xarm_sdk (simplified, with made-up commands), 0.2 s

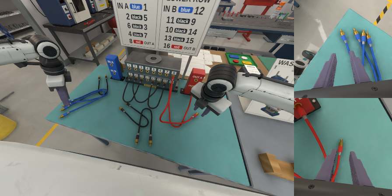R 439 -205 938, 20 -21 -96, -71 -71 0, 33. L 368 470 964, -19 24 -95, 79 61 -1, 33. Base. Head 10 52. Camera 144 13 1364, 61 11 -79, 17 -98 0
right.set_servo_cartesian([438.7, -204.7, 937.8, 179.7, -17.0, -44.8])
right.set_gripper_position(220)
left.set_servo_cartesian([367.5, 470.5, 964.3, -179.6, -17.9, 127.4])
left.set_gripper_position(218)
base.move(0.0, 0.0, 0.0)
head.move(10.1, 51.9)

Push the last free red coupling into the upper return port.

right.set_servo_cartesian([441.4, -202.0, 925.0, 179.8, -17.0, -45.1])
left.set_servo_cartesian([356.2, 495.7, 948.0, -179.8, -18.1, 135.0])
left.set_gripper_position(245)
head.move(10.0, 51.8)
